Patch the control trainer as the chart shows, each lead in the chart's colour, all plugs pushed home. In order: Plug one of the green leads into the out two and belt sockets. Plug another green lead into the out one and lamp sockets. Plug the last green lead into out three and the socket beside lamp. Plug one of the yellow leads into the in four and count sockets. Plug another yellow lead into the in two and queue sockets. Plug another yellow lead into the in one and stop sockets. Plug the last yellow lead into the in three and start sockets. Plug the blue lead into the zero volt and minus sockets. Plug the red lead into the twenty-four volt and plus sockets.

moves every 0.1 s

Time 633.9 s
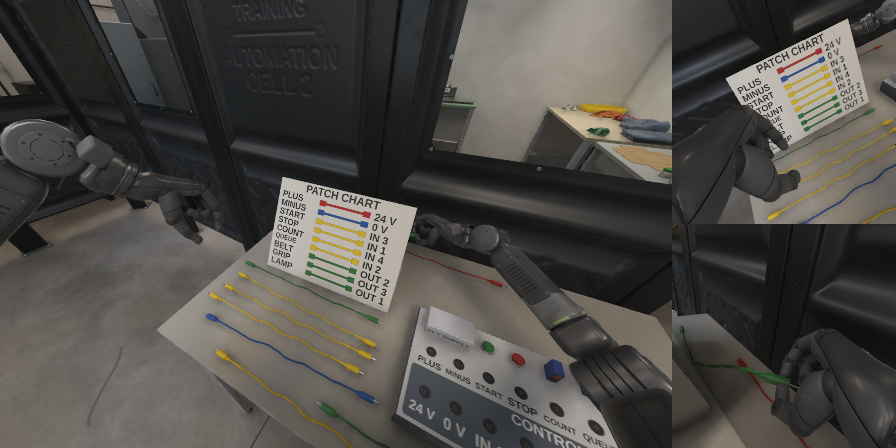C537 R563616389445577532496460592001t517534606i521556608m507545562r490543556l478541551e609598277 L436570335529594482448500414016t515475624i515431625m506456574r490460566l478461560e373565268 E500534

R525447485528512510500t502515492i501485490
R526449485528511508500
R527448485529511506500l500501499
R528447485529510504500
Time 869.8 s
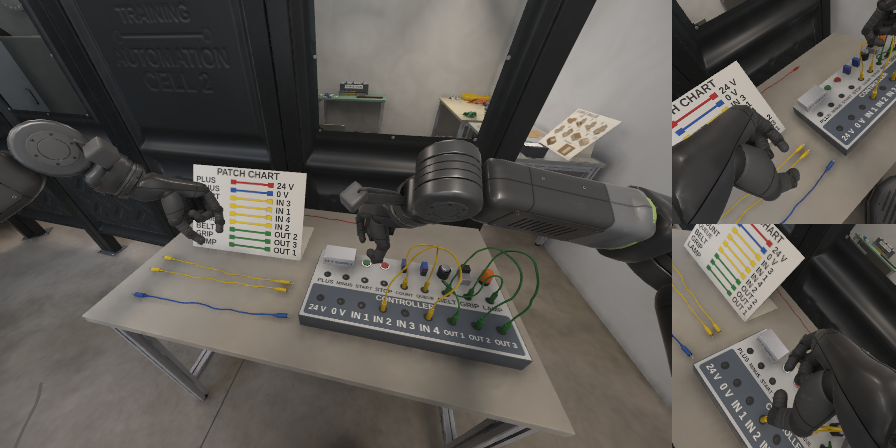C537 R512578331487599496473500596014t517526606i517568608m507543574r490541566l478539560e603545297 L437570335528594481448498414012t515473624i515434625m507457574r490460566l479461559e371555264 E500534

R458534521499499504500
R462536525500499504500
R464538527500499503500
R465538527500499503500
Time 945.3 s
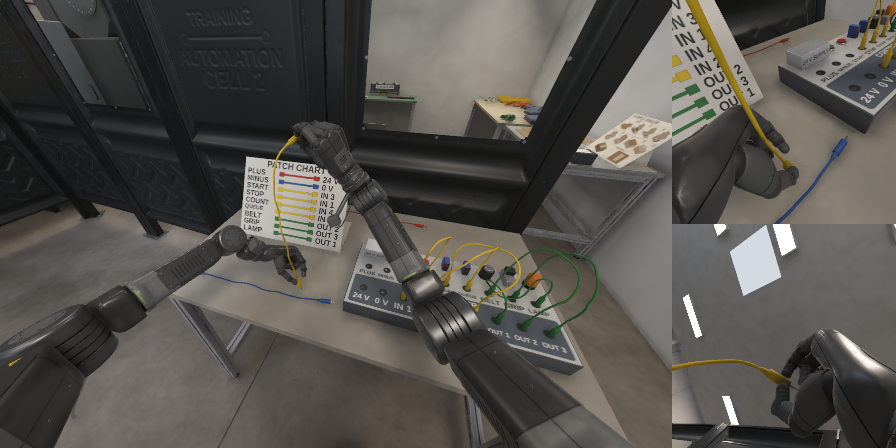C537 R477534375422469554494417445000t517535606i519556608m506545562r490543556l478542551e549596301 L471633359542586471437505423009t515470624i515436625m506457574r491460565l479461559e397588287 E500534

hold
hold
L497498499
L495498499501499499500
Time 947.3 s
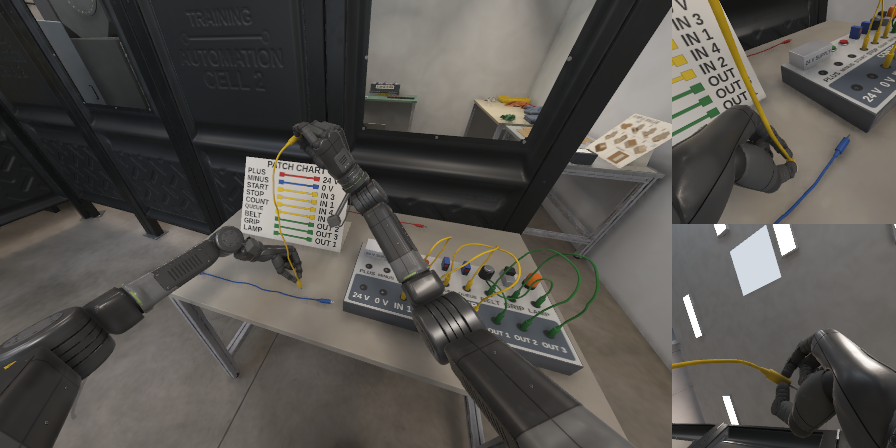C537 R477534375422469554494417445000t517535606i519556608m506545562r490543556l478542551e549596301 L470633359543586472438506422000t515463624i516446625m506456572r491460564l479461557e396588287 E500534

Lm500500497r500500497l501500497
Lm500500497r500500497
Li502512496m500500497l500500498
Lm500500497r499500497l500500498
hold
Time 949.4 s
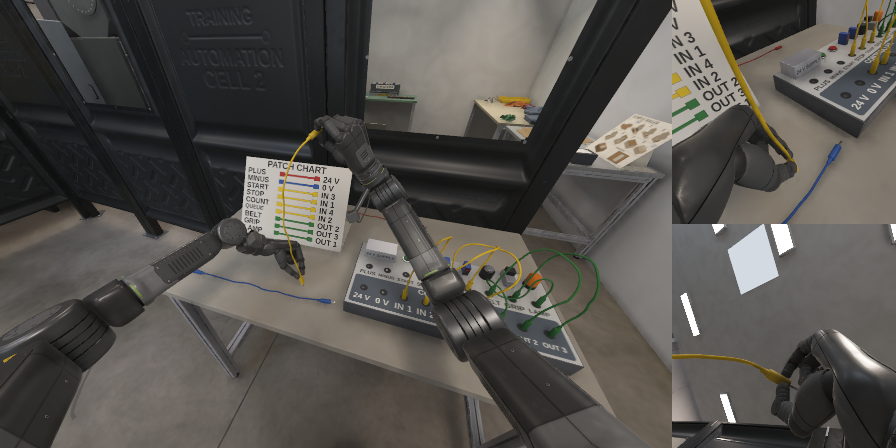C537 R492531376423469555494417445000t517535606i519555608m506545562r490543556l478542551e561596301 L474626357539587470431506428000t515463624i516446626m506455563r490457556l478459551e398585289 E500534

R565481484500502500500 L544469478505523508500e523481524
R563480483 L544472478505524508500e527481524
R559481484500501500500 L542475479505523507500e530482523
R551484486 L536479481505520506500
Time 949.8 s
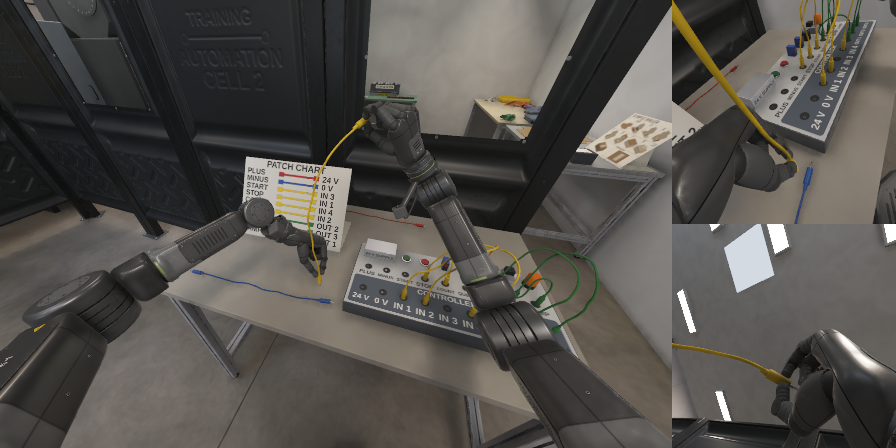C537 R515524371424469557493417445000t517535606i519555608m506545562r490543556l478542551e579597297 L490615349519593468412502452000t515463624i516446626m506455563r490457556l478459551e406578298 E500534

R532489491500501501500 L523486488503512504500
R513495496
R500499498500500500500 L500498499500501500500
R497499499 L498499499
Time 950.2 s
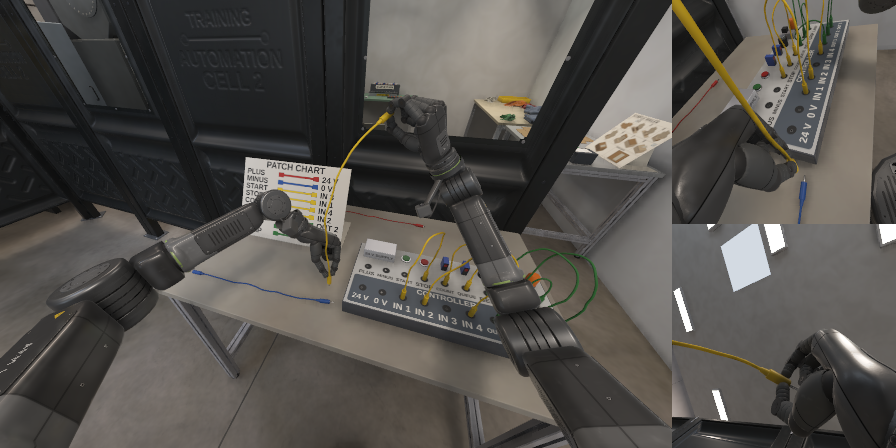C537 R524522369424469558493416445000t517535606i519555608m506545562r490543556l478542551e584597296 L495612347512594468407499462000t515463624i516446626m506455563r490457556l478459551e411576301 E500534

hold
B501498499
B506489494
B514474487
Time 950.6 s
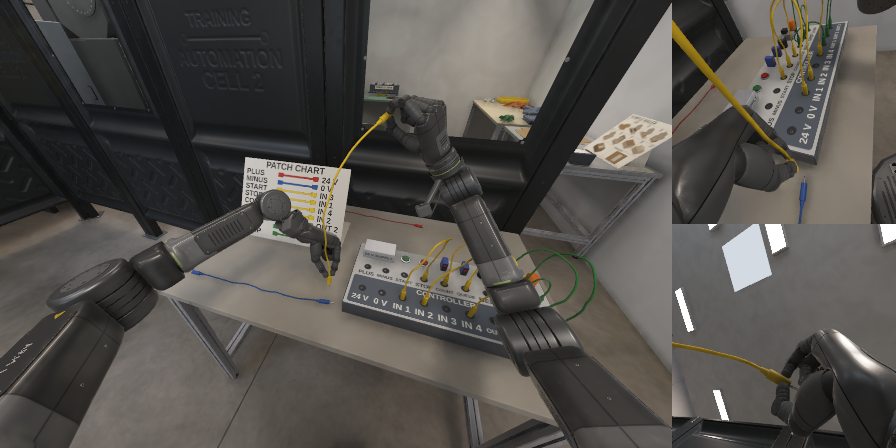C537 R524522369424469558492417445000t517535606i519555608m506545562r490543556l478542551e586597296 L495612347513594468407500462000t515463624i516446626m506455563r490457556l478459551e413576302 E500534

B520461481
B524454477
B524453476
B521460480
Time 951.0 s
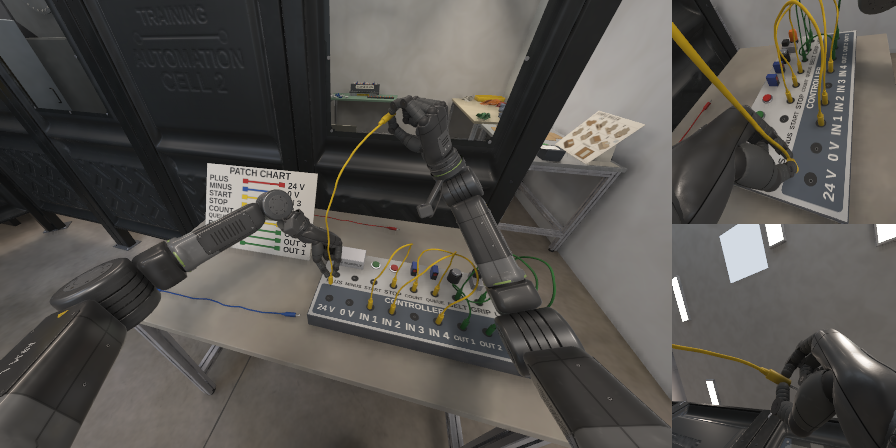C537 R524523369425469558493416446000t517535606i519555608m506545562r490543556l478542551e584597295 L495613346512594468407499463000t515463624i516446626m506455563r490457556l478459551e411576301 E500534

B515472486
B507487493
hold
hold
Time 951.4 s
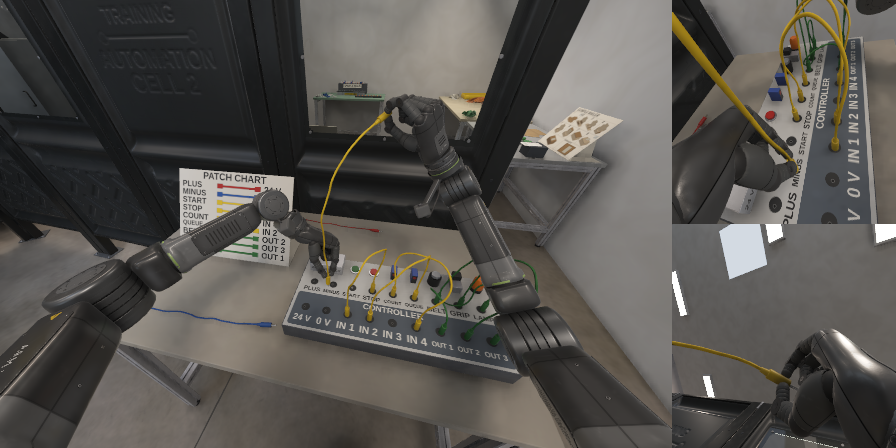C538 R522522368424469557493416445000t517535606i519555608m506545562r490543556l478542551e582597294 L494612346512594468407499462000t515463624i516446626m506455563r490457556l478459551e408576299 E500534

hold
hold
hold
hold
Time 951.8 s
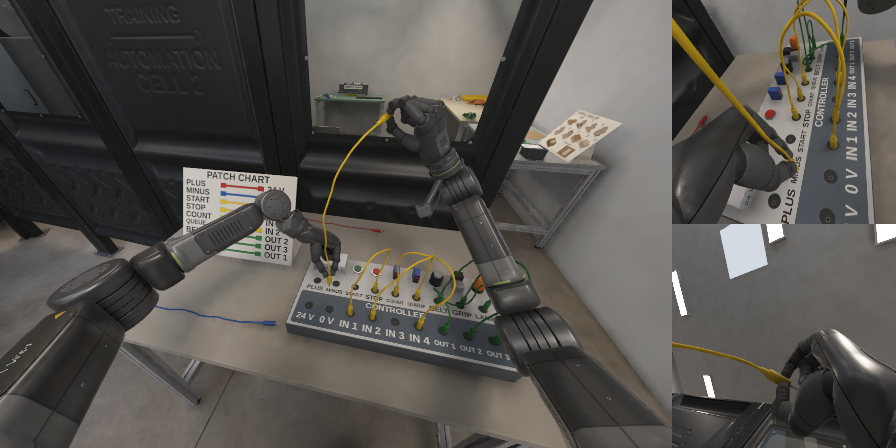C537 R524522369424469558493416446000t517535606i519555608m506545562r490543556l478542551e584597295 L495613347513594468407500462000t515463624i516446626m506455563r490457556l478459551e411576301 E500534

hold
hold
hold
hold
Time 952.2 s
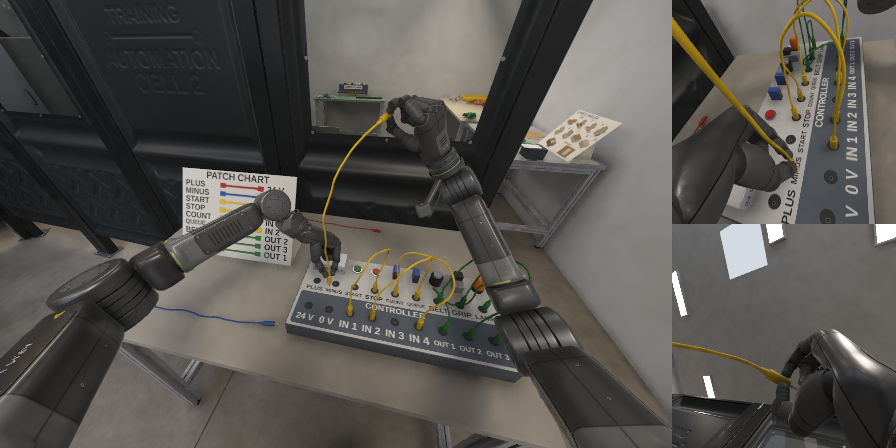C537 R524522369424469557493417445000t517535606i519555608m506545562r490543556l478542551e584597296 L495612346513594468407500462000t515463624i516446626m506455563r490457556l478459551e411576301 E500534

R510498485501498499500 L501495496503496506500
R522496470502496499500 L503491492505491512500
R534493458503495498500 L509486486508488516500
R540492454503494498500 L518487482508488517500
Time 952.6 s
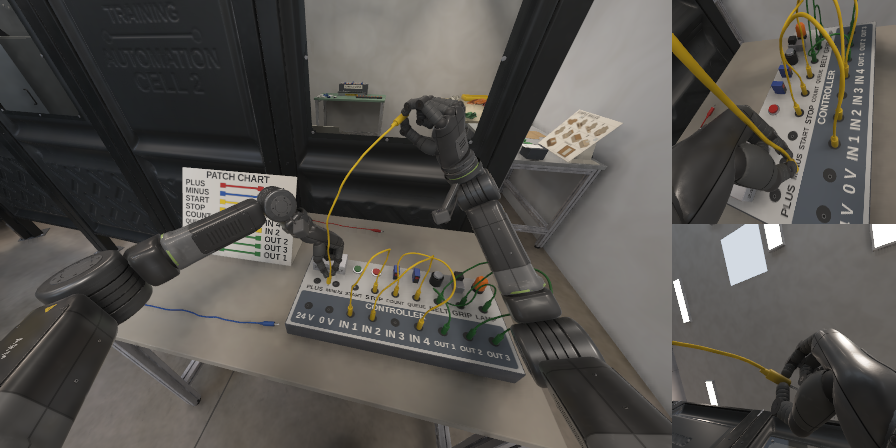C537 R529521362422469555493417444000t517535606i519555608m506545562r490543556l478542551e592598290 L496611345505596473411492456000t515463624i516446626m506455563r490457556l478459551e410571301 E500534

R547494457503492497500 L530490479505492511500
R551497462504491497500 L540495477501497504500
R551500472504491497500 L544499478498502496500
R545500482504491497500 L544501479497506492500
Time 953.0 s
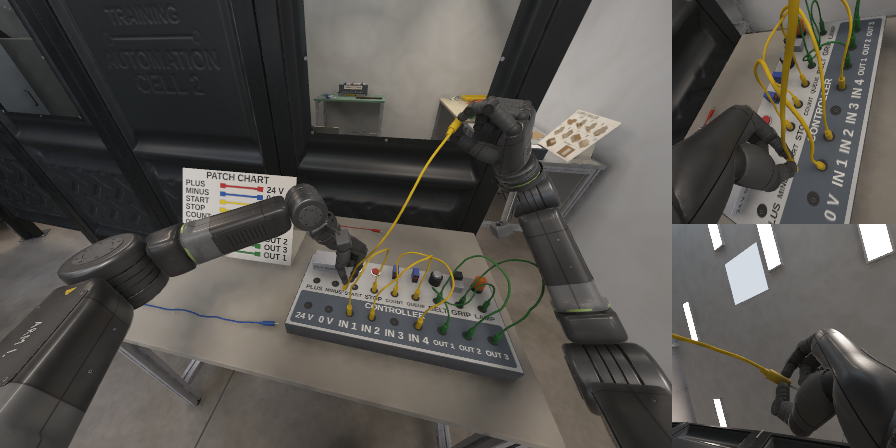C537 R549520345416470544496421439000t517535606i519555608m506545562r490543556l478542551e605597281 L509608337497597478416485448000t515463624i516446626m506455563r490457556l478459551e418567306 E500534

R539499493504491497500 L544503480496507490500e525512505
R532499502504492497500 L544504479495508489500e526514504
R524504512503493497500 L544507480495507489500e527517503
R515511520502494497500 L541511481496507489500e525522500
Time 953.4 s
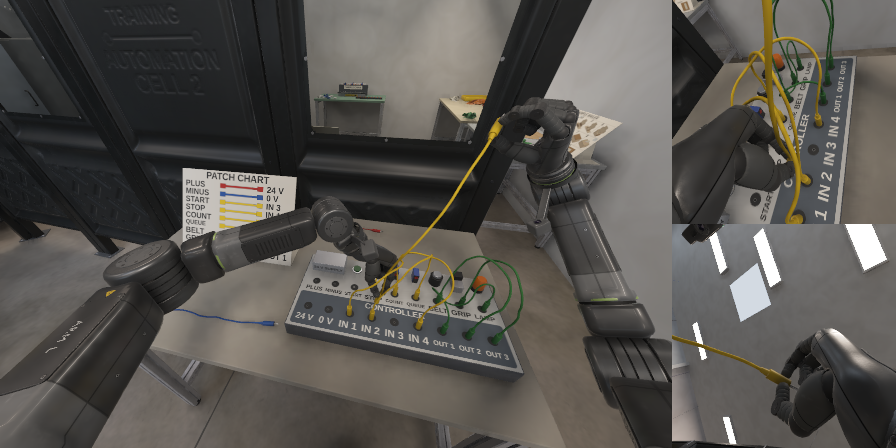C537 R562521345410472534500424435000t517535606i519555608m506545562r490543556l478542551e608591283 L527610329507596471410494458000t515463624i516446626m506455563r490457556l478459551e428573308 E500534

R497522530502495498500 L530517486497505492500e520520498
R482529536502496499500 L517521491498503495500
R479523526 L505516496
R488509511500499499500
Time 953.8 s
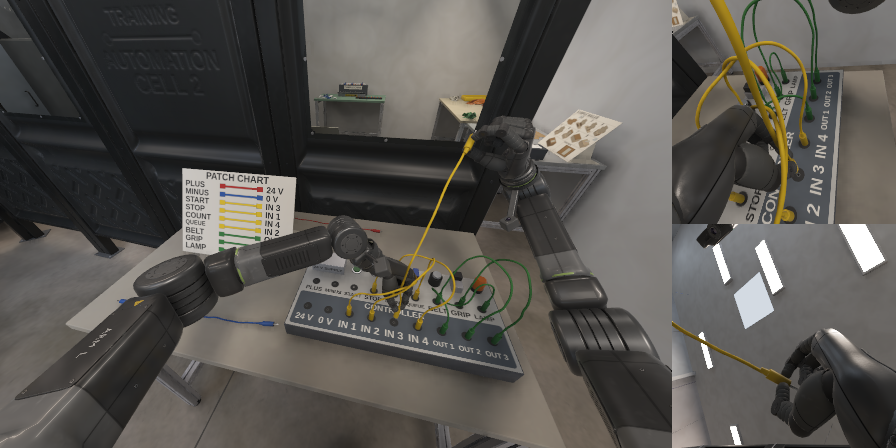C537 R560530356408472528503425434000t517535606i519555608m506545562r490543556l478542551e599588292 L536617325512594468407499462000t515463624i516446626m506455563r490457556l478459551e433580307 E500534

hold
hold
hold
hold
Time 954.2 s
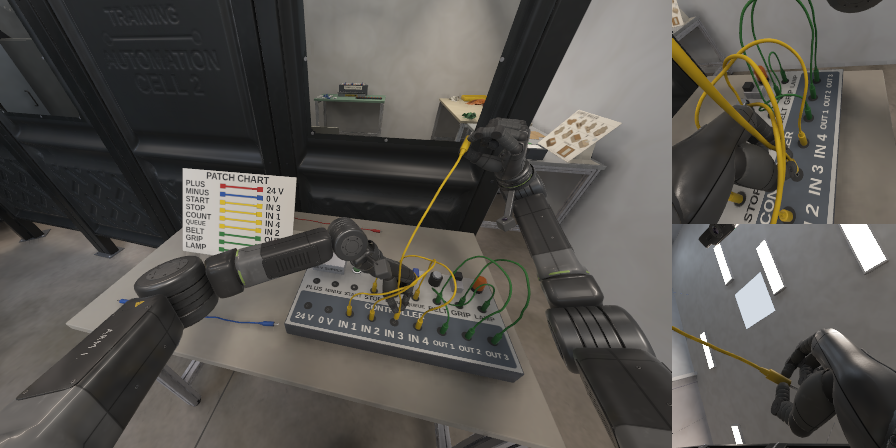C537 R559531357408473528502425434000t517535606i519555608m506545562r490543556l478542551e599588292 L536617325513594468408500462000t515463624i516446626m506455563r490457556l478459551e433580307 E500534

hold
R497499500 L497499500
R496499499 L497499500
hold
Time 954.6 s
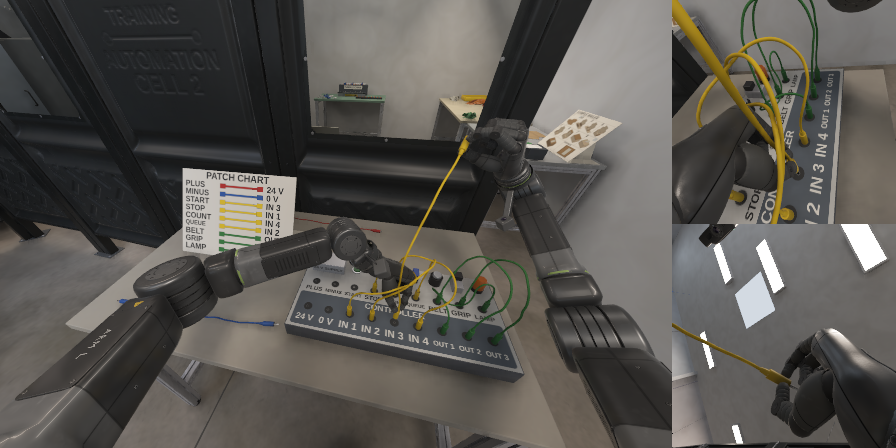C537 R558531357408473528502425434000t517535606i519555608m506545562r490543556l478542551e599588292 L536617325513594468408500462000t515463624i516446626m506455563r490457556l478459551e433580307 E500534

hold
hold
L499500498
L500502498500500499500
R499498499 L500504498
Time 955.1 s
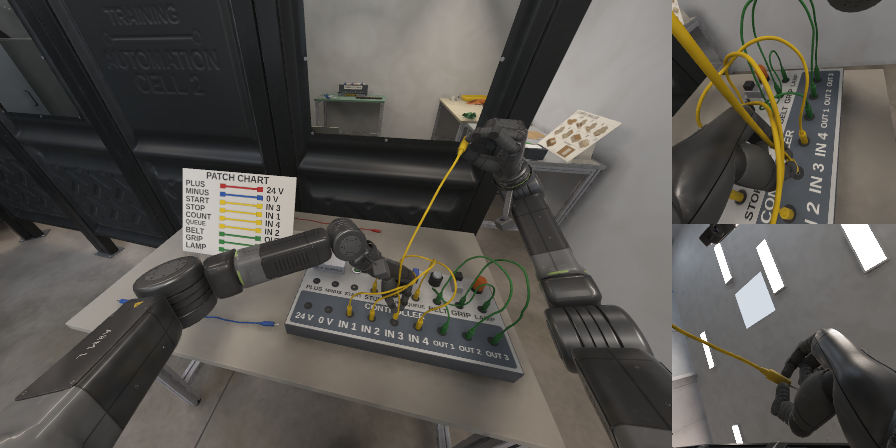C537 R558531357408473528502425434000t517535606i519555608m506545562r490543556l478542551e599588292 L536618325513594468408500462000t515463624i516446626m506455563r490457556l478459551e433580307 E500534

L499504498
L499505498
L499505499
L499505499
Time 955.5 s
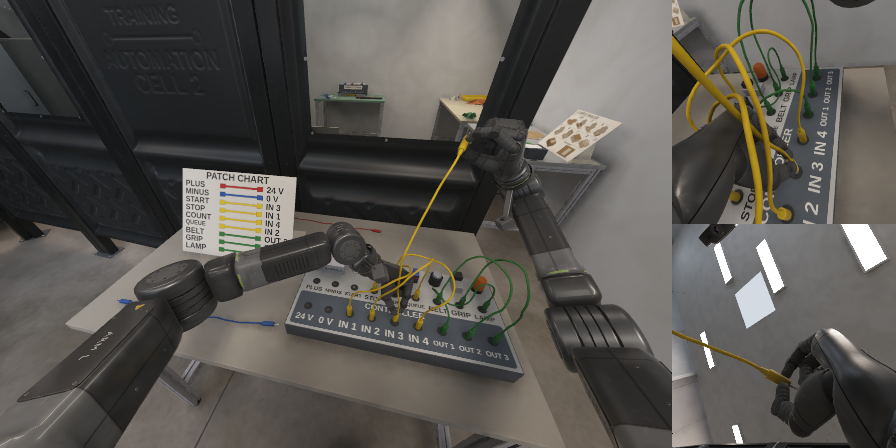C537 R558531357408473528502425434000t517535606i519555608m506545562r490543556l478542551e599588292 L536620325514594468408500462000t515463624i516446626m506455563r490457556l478459551e433582306 E500534

L499505499
hold
L499502499
hold
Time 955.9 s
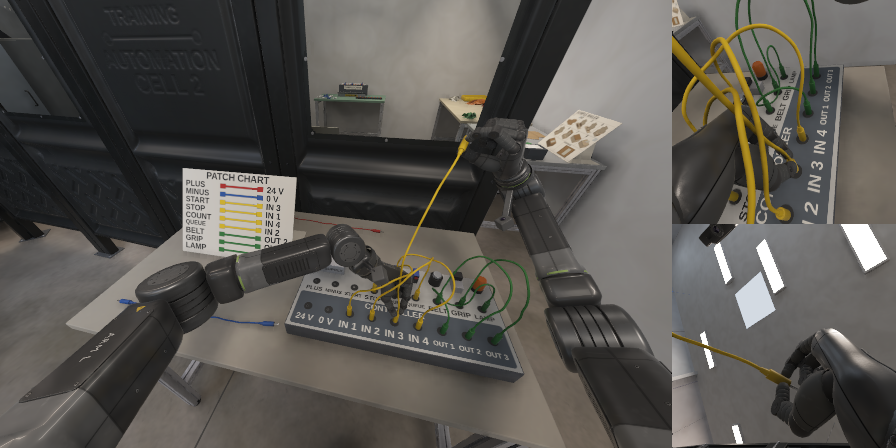C537 R558531357408473528502425434000t517535606i519555608m506545562r490543556l478542551e599588293 L536621325514594468408501462000t515463624i516446626m506455563r490457556l478459551e433582306 E500534

hold
L498504499t502485495i503514494
L497506498i503515494
L496509498
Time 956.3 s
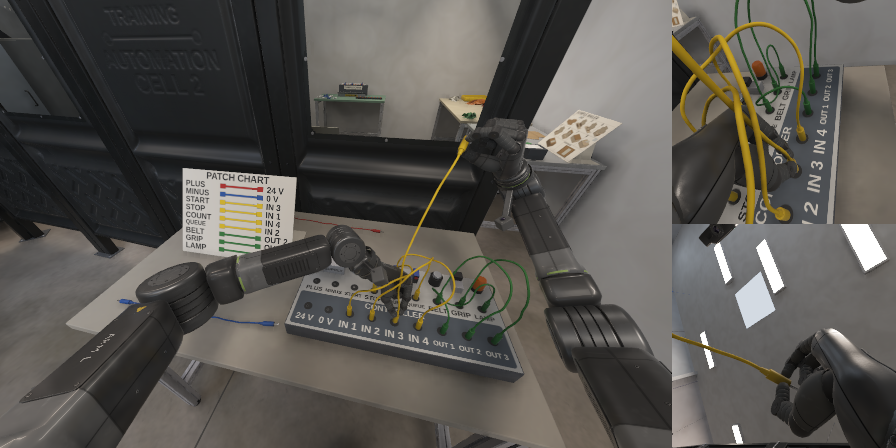C537 R558531358408473528502425434000t517535606i519555608m506545562r490543556l478542551e599588293 L536622325514594468408501462000t515463624i518447626m506455563r490457556l478459551e433583306 E500534

L497510499
L497511499
L498513499
L498513498
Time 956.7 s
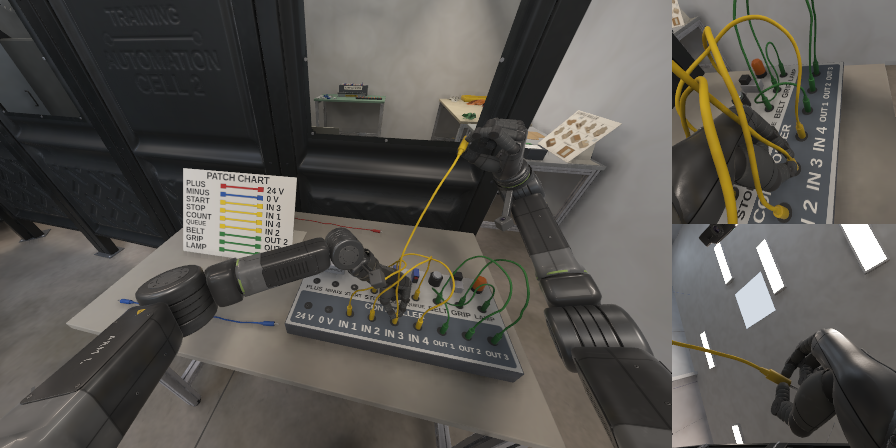C537 R558531358408473528502425434000t517535606i519555608m506545562r490543556l478542551e599588293 L536623325515594468408501462000t515463624i518447626m506455563r490457556l478459551e433584306 E500534

L498513498
L497510498
hold
hold
L498505498500502501500
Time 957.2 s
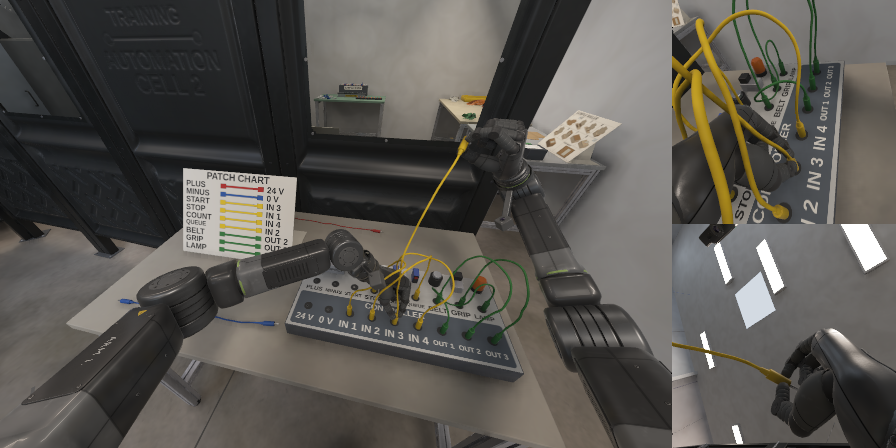C537 R558531358408473528502425434000t517535606i519555608m506545562r490543556l478542551e599588293 L536625326515594468408502462000t516463624i518446626m506455563r490457556l478459551e433585306 E500534

L499500499500504501500t500491497i500509496m500500502r500501502l500501501
L500499499500505501500t500501499i499498499m500501507r500502506l501502505
R498499498500500499500 L498497500500504500500t500508500i498489500m500500508r500501506l501503506
R493502497495500495500 L491488506500500500500t500510500i498488500m500500506r500502508l501501507
